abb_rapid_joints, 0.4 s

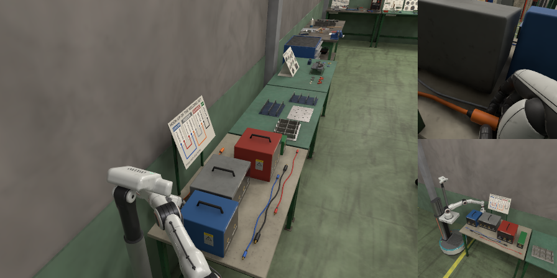R joints -47 71 45 -72 100 129, 689 408 6, 44 0 -90, -1 -100 0, 5, tips 24 47 154, 25 85 156, 9 62 92, -14 58 82, -30 58 75. Torso joints 559. Base. Camera -517 -229 1318, 80 29 -52, 32 -95 -3
MoveAbsJ [-47.4,71.0,44.8,-72.5,99.5,129.1], vmax, fine, tool0;
g_MoveTo 5.4;
Set_thumb [24.3,46.6,153.6];
Set_index [25.3,84.8,155.7];
Set_middle [8.9,61.8,92.2];
Set_ring [-13.7,58.0,82.4];
Set_little [-30.3,58.0,74.5];
Set_torso [558.9];
Set_base [0.0,0.0,0.0];

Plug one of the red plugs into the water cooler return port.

MoveAbsJ [-47.7,70.0,46.4,-72.0,98.9,130.1], vmax, fine, tool0;
g_MoveTo 0.0;
Set_thumb [27.3,66.0,144.5];
Set_index [29.2,64.8,145.5];
Set_middle [8.9,63.4,89.8];
Set_ring [-14.7,59.5,80.0];
Set_little [-30.3,59.0,72.5];
